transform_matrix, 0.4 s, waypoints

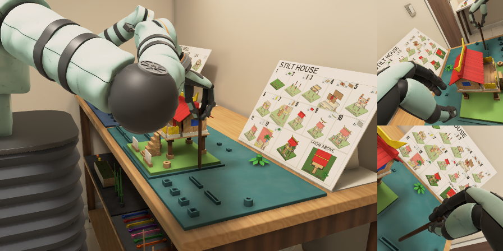R 424 -193 182, 5 1 -100, 100 0 5, 0, tips 13 34 104, 21 46 105, 6 44 105. L 468 177 241, -18 -26 -95, -61 78 -10, 30, tips 12 -18 105, 18 -61 105, 4 -60 106. Base. Camera 77 -902 388, 40 87 -28, 91 -41 0
right matrix: 0.004 0.998 0.055 0.424 1.000 -0.004 0.008 -0.193 0.008 0.055 -0.998 0.182; gripper: 0.000; thumb: 0.013 0.034 0.104; index: 0.021 0.046 0.105; middle: 0.006 0.044 0.105
left matrix: -0.770 -0.613 -0.177 0.468 -0.563 0.784 -0.262 0.177 0.300 -0.102 -0.949 0.241; gripper: 0.030; thumb: 0.012 -0.018 0.105; index: 0.018 -0.061 0.105; middle: 0.004 -0.060 0.106
base: 0.000 0.000 0.000

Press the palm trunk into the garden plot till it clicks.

right matrix: 0.005 0.999 0.046 0.404 1.000 -0.005 0.011 -0.148 0.012 0.046 -0.999 0.181; thumb: 0.015 0.040 0.102; index: 0.019 0.041 0.104; middle: 0.005 0.042 0.104
left matrix: -0.770 -0.613 -0.177 0.468 -0.563 0.784 -0.263 0.177 0.300 -0.103 -0.948 0.241; thumb: 0.013 -0.019 0.105; index: 0.018 -0.060 0.105
